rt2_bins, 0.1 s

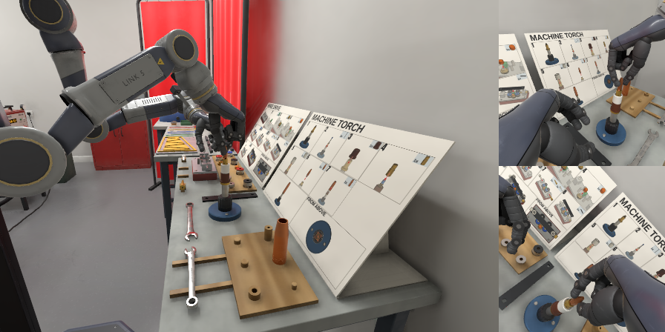R 511 -37 182, -1 1 -100, 96 30 0, 0, tips 6 40 124, 25 53 124, 6 45 72, -10 41 65, -21 40 58. L 479 111 151, -12 -66 -74, -90 39 -20, 25, tips 15 -27 124, 23 -67 126, 6 -67 126, -10 -40 66, -21 -40 59. Base. Camera 432 -605 328, 23 92 -32, 97 -23 4

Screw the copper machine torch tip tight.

0 128 128 128 128 128 128 255 129 127 129 128 129 128 128 128 128 128 128 128 128 128 128 128 128 128 128 128 128 188 128 128 128 128 128 128 128 128 128 128 128 128 128 128 128 128 128 128
